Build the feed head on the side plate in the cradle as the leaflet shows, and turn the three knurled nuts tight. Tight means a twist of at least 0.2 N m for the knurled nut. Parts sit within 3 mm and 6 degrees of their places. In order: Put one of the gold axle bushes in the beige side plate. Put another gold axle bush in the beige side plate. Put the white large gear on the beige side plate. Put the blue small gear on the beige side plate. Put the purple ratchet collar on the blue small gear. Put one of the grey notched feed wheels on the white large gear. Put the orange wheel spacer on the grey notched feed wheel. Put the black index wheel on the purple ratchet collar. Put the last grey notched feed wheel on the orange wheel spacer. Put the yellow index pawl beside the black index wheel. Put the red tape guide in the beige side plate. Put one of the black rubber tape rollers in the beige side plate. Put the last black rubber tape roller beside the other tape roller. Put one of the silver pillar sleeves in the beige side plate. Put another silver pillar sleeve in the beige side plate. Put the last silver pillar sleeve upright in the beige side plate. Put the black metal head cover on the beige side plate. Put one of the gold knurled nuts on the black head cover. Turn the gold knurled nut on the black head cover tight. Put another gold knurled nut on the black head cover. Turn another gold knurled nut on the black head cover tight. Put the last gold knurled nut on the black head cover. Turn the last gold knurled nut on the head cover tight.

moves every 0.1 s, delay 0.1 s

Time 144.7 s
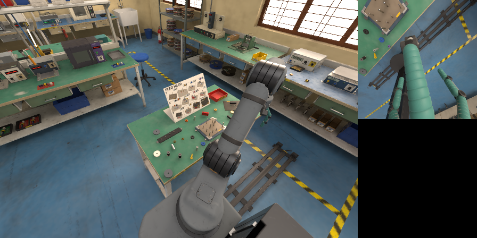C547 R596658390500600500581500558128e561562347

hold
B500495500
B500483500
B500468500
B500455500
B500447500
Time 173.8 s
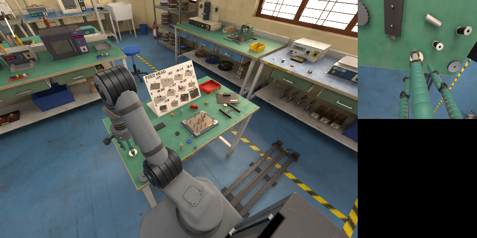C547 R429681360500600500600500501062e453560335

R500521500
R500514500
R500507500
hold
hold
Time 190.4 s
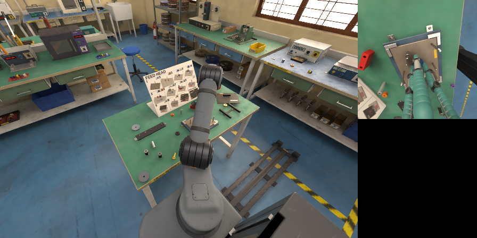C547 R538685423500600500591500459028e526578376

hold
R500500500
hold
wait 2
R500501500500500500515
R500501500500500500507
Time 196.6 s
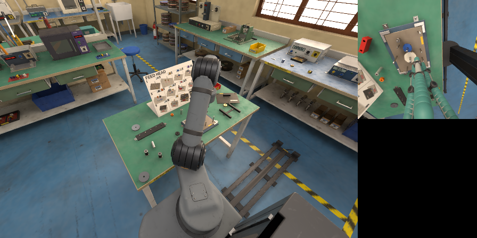C547 R535668415500600499591500459014e520566364

R507512522
R502512510
R500509503
hold
hold
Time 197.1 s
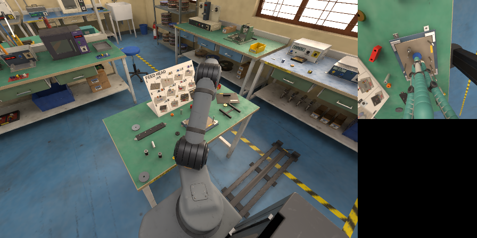C547 R538673424500600500591500459014e523574372

hold
R500501499
R500502499
R500503499
R499504499
R499505500
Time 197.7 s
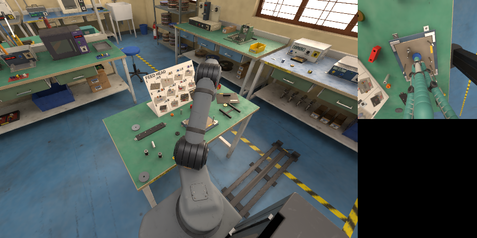C547 R538674423500600500591500459014e523575372

R500505500
R500506500
R500505500
R500505500
R500506500
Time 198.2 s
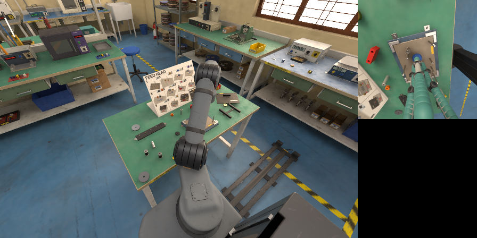C547 R538677423500600500591500459014e523576373

R500506500
R500505500
R501505500
R501506500
R500506500
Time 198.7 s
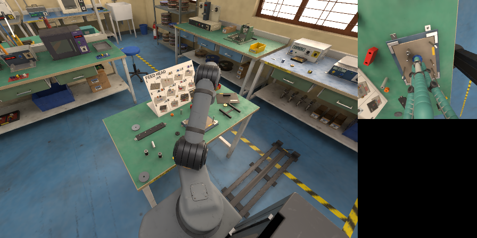C547 R538680423500600500591500459014e523577374

R500505500
R500505500
R500505500
R500505500
R500503500
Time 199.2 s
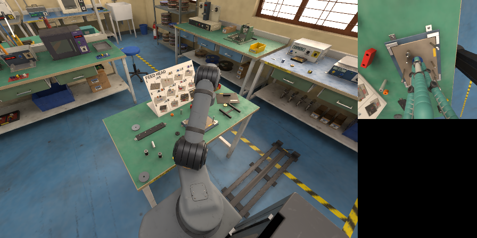C547 R538683423500600500591500459014e524579374

hold
hold
R500500500
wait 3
R500500500500500500514
R500500500500500500506
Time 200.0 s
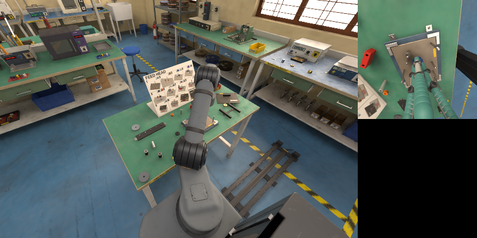C547 R538683423500600500591500459014e524579375

hold
hold
R500497500
R500488500
R497477499
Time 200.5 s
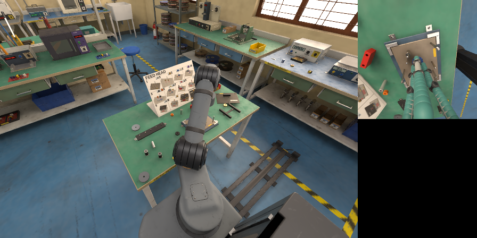C547 R538682423500600500591500459020e524578374

R490467498500499500500
R477468497499498500507
R459483496499497500500
R447498495499497500513
R443503494500497500500
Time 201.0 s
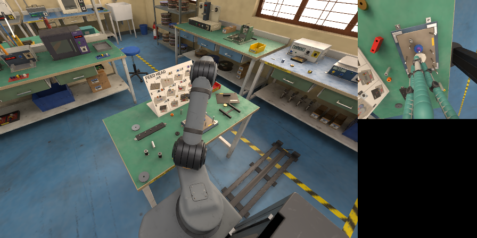C547 R528669422500600500592501461025e516571370

R444503493500496500506
R445503493500496500500
R444503494500496500507
R444503495500496500500
R444502495500496500507
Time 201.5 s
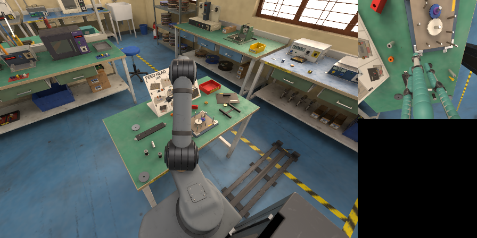C547 R498671418500600500595500468042e498569367

R445502494500497500500
R445502494500497500507
R445502494500496501500
R444502494500496501507
R444503493500496500500
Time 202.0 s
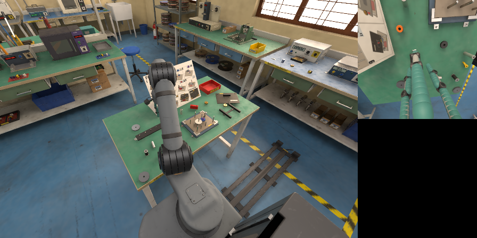C547 R468672415500600500597500474054e480571364

R444503493500496500507
R445504494500496501500
R446504494500496501507
R449505494500496501500
R455507494500497501503
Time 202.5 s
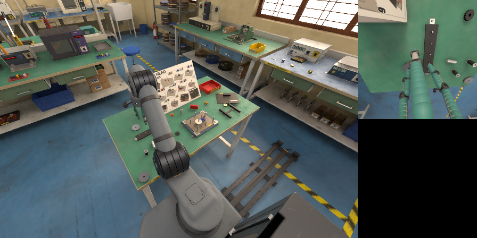C547 R438674412500600499598499481068e462578363

R467508496
R481507499
hold
hold
R500500500
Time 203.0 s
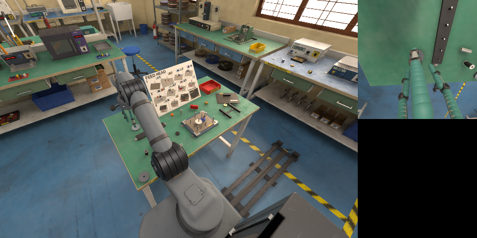C547 R423677410500600499599500484071e453586363

hold
R500503500
R500511500
R501520499
R501526499
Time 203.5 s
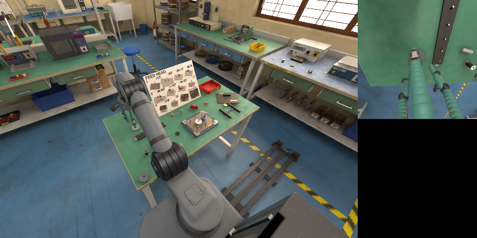C547 R422679410500600499599500484071e453587363

R500525500501500500500
R500519500
R500512500
R500505501
hold
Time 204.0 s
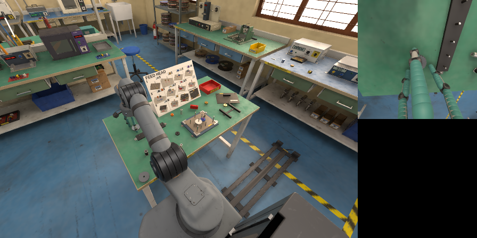C547 R423690409500600500599500484071e451591365

hold
R500499500500500500473
hold
hold
hold
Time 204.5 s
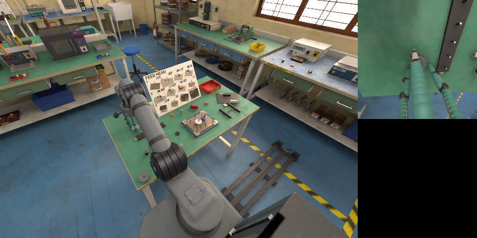C547 R423691410500600500599500484062e451591365

hold
hold
hold
hold
hold
